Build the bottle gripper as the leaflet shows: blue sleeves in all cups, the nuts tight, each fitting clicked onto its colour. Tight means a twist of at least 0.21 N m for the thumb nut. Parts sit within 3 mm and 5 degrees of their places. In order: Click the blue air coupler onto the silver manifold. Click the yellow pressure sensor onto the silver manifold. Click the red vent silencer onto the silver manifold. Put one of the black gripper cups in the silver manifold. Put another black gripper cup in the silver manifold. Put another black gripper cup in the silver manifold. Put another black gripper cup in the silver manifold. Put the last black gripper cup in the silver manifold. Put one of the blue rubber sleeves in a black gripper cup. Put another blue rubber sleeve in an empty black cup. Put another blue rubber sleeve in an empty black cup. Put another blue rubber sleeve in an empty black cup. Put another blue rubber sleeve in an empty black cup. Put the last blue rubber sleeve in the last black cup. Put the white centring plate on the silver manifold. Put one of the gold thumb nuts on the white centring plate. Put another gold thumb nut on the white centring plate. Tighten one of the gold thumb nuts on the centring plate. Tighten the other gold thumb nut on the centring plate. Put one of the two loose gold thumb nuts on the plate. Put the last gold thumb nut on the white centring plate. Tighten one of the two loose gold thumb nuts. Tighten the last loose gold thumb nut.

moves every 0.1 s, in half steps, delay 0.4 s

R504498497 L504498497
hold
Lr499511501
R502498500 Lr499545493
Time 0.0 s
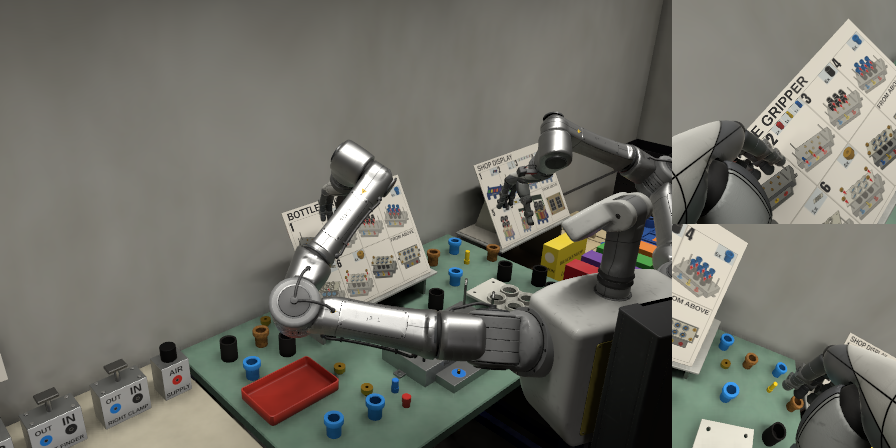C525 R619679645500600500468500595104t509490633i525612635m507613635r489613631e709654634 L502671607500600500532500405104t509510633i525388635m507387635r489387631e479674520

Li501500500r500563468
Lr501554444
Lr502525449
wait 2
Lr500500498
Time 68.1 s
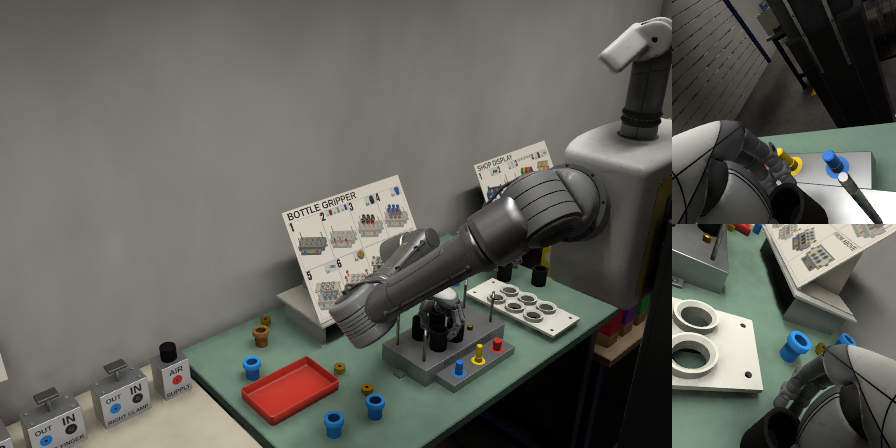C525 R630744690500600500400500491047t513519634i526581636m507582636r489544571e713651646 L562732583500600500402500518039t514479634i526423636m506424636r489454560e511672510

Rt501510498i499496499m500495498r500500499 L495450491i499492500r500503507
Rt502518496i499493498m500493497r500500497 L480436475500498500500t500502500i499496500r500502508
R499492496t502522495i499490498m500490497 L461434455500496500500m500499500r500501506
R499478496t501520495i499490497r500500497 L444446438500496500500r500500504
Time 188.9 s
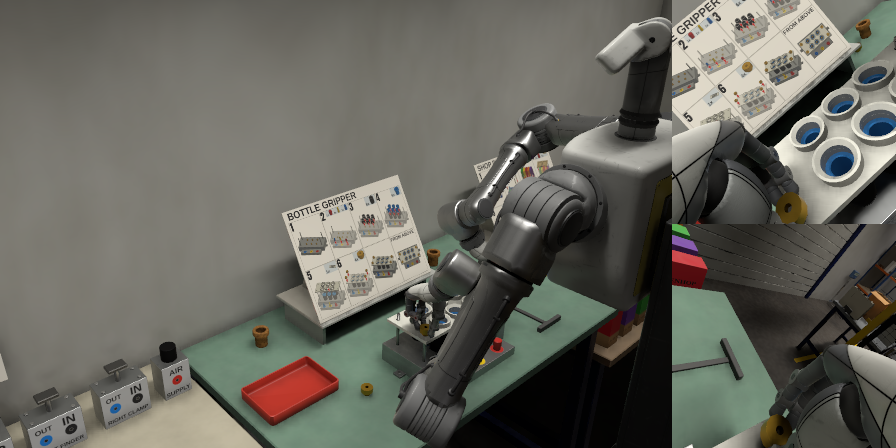C525 R601719611500600500596500473024t515530635i526572636m507569636r489544571e635625657 L551719570500600500552500414024t515471635i526430636m507430636r489456571e537693467

R502498500500584500500t501515496i498491498m500495498r500500497e566502521 L502498500500588500500t502482495r500500497
R502500502500600500500t501518495i498490497m500495498r500500497 L504498499502606498500t501482495r500499497
R504498501498606500500t501519495m500494498r500501497e596500520 L504498499502610498500t501482495r500499497
R504498499498606502500t501518495r500501497 L504496499500610498500t501482495r500499497
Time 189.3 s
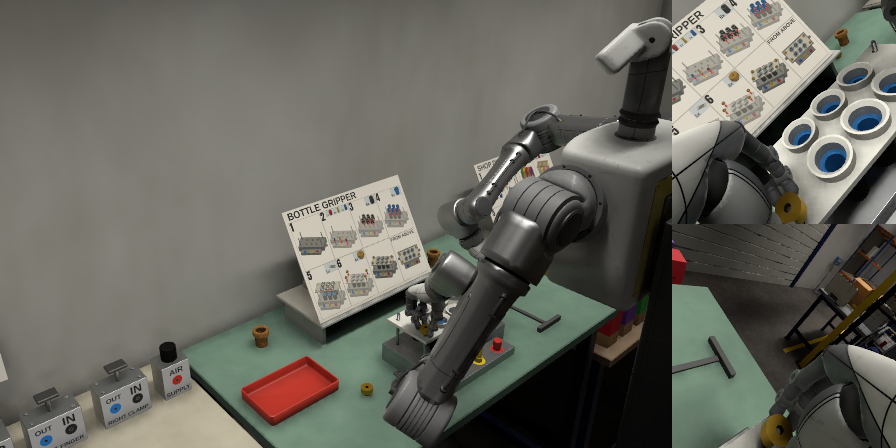C525 R601719611500600500589500455022t515531634i526570636m506567635r489544568e641626659 L551719570499600499534500406022t515469634i526431636m507431635r489456568e528686464

R506498499498606502500t501518494m500495498r500501497 L504496497499610496500t501482495r500499497
R506498499498606502500t501518494r500501497e602496505 L502498498499608496500t501482495
R506500499500608502500t501518494 L502498498498608498500t501482495r500499498e446394629
R506500497500606502500t501518494r500501499e611526487 L502496498498608498500t501482495r500499499
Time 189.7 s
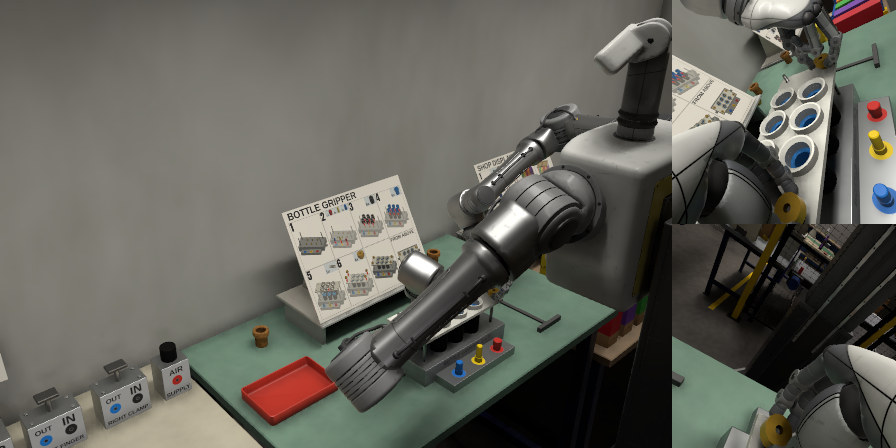C525 R600719612501600501535500406021t515531634i526570636m506567635r489544564e659626663 L551719570498600500458499409022t515469634i525431636m507432635r489455564e501658471

R505498493499602504500t501518495i498489497r500501499e627570467 L502496498498608498500t501482495r500499499
R505498491499602504500t501518495 L502496498498608498500t501482495
R505498491501604504500t501518495i498490497 L504498497496610501500t501482495
R503498491501606504500t501519495m500496499 L503498495498610500500t501482495
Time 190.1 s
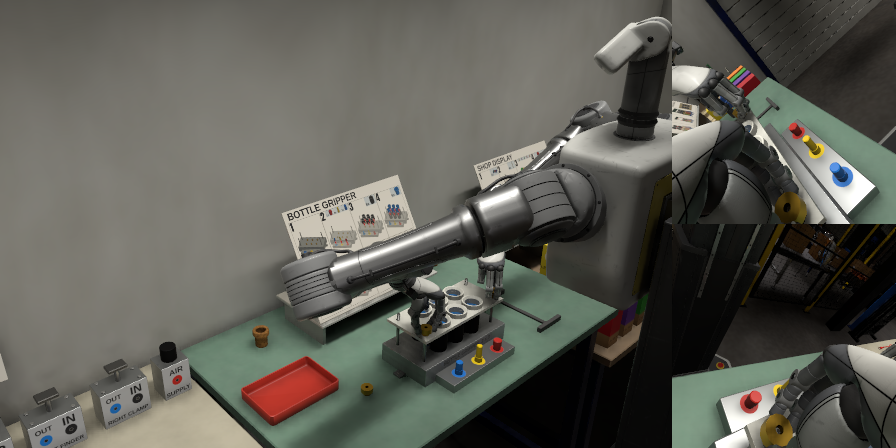C525 R600720612502600501458502409021t515531634i526570636m506567635r489545561e681627663 L551719570499600501406499467022t515469634i526431636m507431635r489454561e489636495

R503498491501608504500t501519495 L501496496498610500500t501482495
R501496490502602502500t501519495e537646383 L501498496498606502500t501482495
R501498492502594502500t501519494e507636384 L502498498498596502500t501481495
R499498492502568502500t500519494 L502496498498568502500t501482495
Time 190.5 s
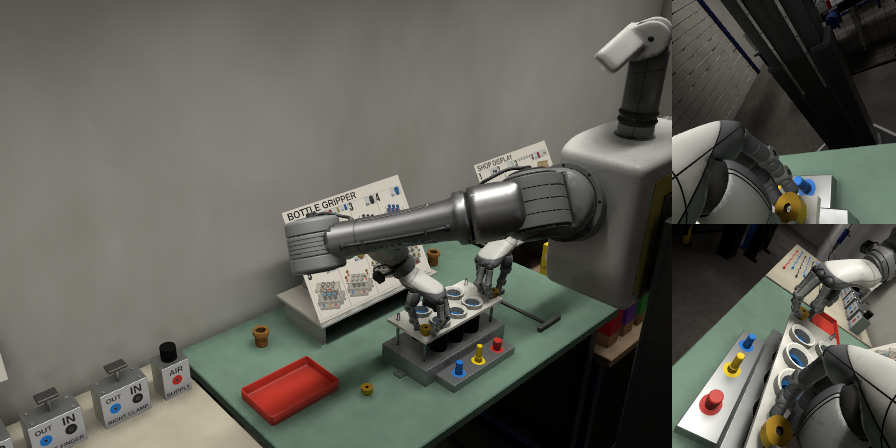C525 R601720612502600500407501463021t515531634i526569636m506566634r489546560e705651648 L551719570500600501411500545022t515469634i526431636m507431635r489454560e491634517

Rt500519494 L499498496498532502500t501482495
R497496492502508500500t500518495 L499498496t501481494
Rt500518495 Lt501481494
Rt500518494 Lt501482494
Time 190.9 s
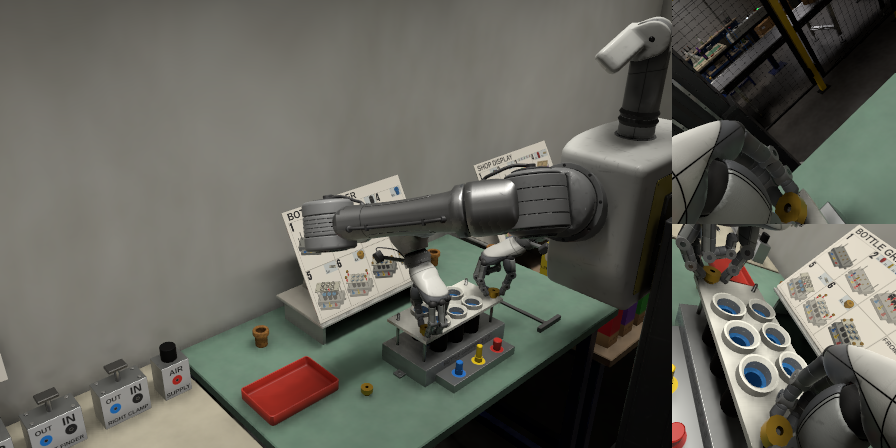C525 R601720612500600498406501533021t515531634i526570636m506567635r489546560e710677627 L551719570501600501463500593022t515469634i526431636m507432635r489454560e497634533

Rt500519494 Lt501482495
Rt500519494 Lt501482495
Rt500518495 Lt501482495
Rt500518495 L499496494t501482495
